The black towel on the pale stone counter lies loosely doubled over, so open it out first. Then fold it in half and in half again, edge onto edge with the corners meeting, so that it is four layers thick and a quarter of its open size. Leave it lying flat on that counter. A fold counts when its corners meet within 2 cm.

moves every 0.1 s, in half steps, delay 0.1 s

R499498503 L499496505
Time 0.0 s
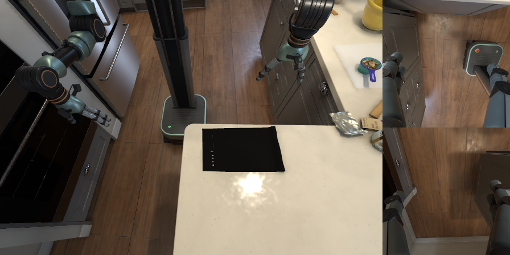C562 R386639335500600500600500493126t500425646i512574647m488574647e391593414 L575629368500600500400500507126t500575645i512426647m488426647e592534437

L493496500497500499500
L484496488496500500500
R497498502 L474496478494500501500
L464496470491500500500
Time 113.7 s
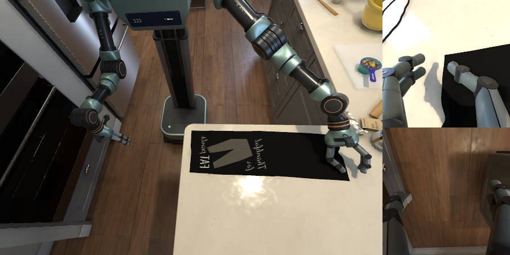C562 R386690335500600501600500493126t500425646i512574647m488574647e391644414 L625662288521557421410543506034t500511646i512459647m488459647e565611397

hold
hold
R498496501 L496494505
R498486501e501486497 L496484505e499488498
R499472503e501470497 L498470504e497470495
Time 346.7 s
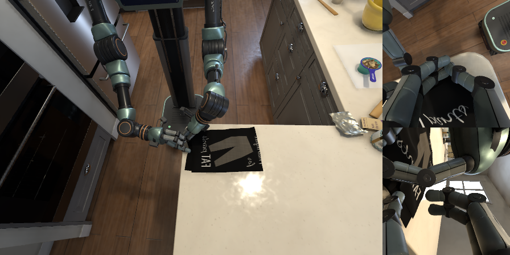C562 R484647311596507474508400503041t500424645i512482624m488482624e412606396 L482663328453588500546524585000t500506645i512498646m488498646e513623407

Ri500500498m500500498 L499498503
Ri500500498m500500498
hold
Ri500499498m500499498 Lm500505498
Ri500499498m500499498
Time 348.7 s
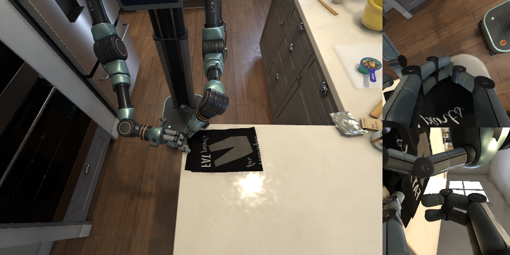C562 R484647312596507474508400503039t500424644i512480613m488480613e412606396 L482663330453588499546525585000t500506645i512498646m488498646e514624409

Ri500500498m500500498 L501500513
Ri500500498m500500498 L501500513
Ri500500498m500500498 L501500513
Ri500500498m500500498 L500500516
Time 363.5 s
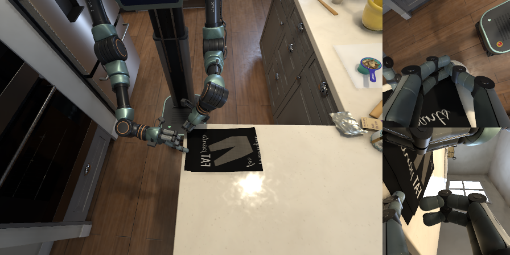C562 R482647312596507474508400503038t500424645i512479607m488479607e411608397 L482663337453588500546525585000t500506645i512498646m488498646e515627415

R499488505502492503500
R499484505501488506500
R500484509502486508500
R504486507501484506500
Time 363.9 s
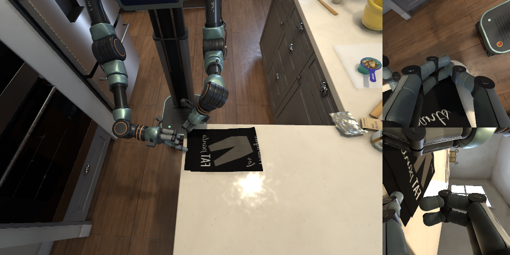C562 R482645312598511481512401502040t500422644i512479607m488479607e411606396 L482663337453588500546525585000t500506645i512498646m488499646e515627415

R507490508500486504500
R507490508500494500500
R510498510500502496500
hold
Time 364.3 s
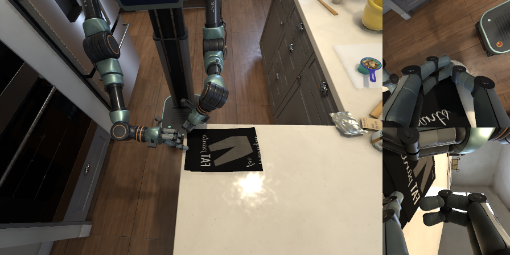C562 R483644313598512488513401503040t500422644i512479607m488479607e410597388 L482663337453588500546525585000t500506645i512498646m488499646e515627415

hold
hold
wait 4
Ri500503504m500503504
hold
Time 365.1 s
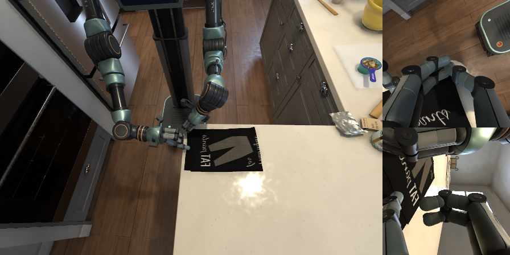C562 R484644313598512487512401503040t500422644i512479607m488479607e411598389 L482663337453588500546525585000t500506645i512498646m488499646e515627415

Ri500503504m500503504
Ri500503504m500503504
Ri500503504m500503504
Ri500503504m500503504
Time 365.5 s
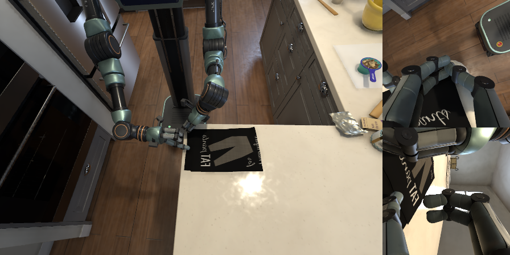C562 R484644313598512487512401503044t500422644i512483612m488483612e411598389 L482663337453588500546525585000t500506645i512498646m488499646e515627415

Ri500503504m500503504
Ri500503504m500503504
Ri500503504m500503504
Ri500503504m500503504
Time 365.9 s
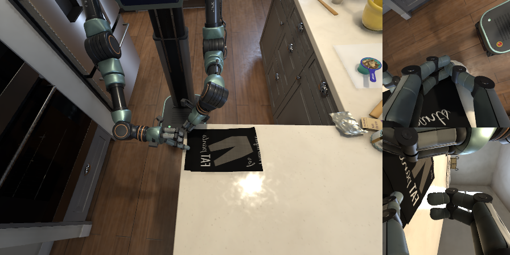C562 R484644313598512487512401503047t500422644i512486616m488486616e411598389 L482663337453588500546525585000t500506645i512498646m488499646e515627415

Ri500504504m500504504
Ri500504504m500504504
Ri500504504m500504504
Ri500504504m500504504
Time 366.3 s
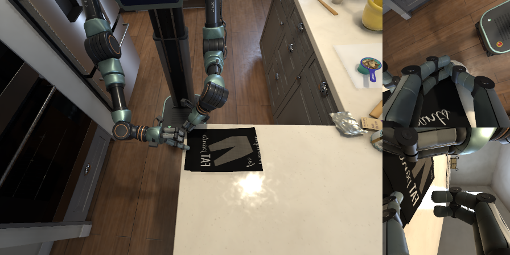C562 R484644313598512487512401503051t500422644i512490621m488490621e411598389 L482663337453588500546525585000t500506645i512498646m488499646e515627415

Ri500504503m500504503
Ri500504503m500504503
Ri500504503m500504503
Ri500504503m500504503
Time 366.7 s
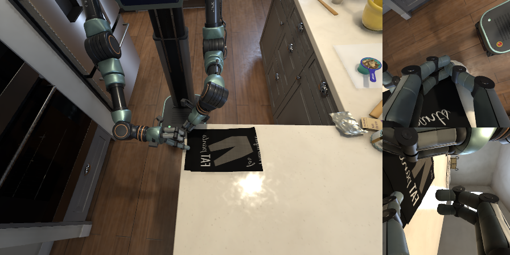C562 R484644313598512487512401503055t500422644i512495625m488495625e411598389 L482663337453588500546525585000t500506645i512498646m488499646e515627415

Ri500504503m500504503
Ri500504503m500504503
Ri500504503m500504503
Ri500504503m500504503
